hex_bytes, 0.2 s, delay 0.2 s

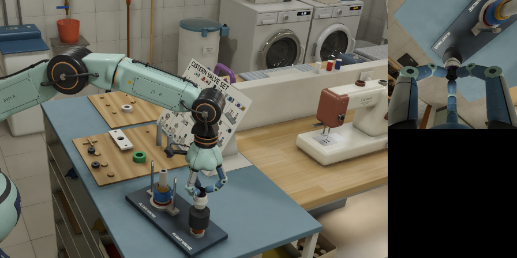R 67 735 999, 0 100 0, 56 0 83, 20, tips 0 -19 132, 15 7 132, -16 8 132. Base. Camera 902, 3 48 88, 100 -6 0

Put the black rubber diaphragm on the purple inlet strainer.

804803816800800800F77800800800800800800800800800800800800
